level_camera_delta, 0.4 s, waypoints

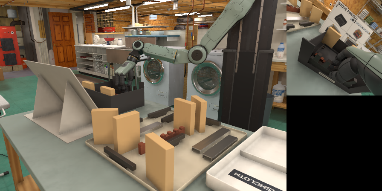R -105 304 1160, -1 100 -3, -73 -2 -69, 6, tips 19 43 149, 32 67 150, 6 68 150, -14 52 68. Base. Camera 370, 0 28 96, 100 2 0

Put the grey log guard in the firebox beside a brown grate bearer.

R501508499503500503494t504534485i496483493m500484491r500499501 B501500500
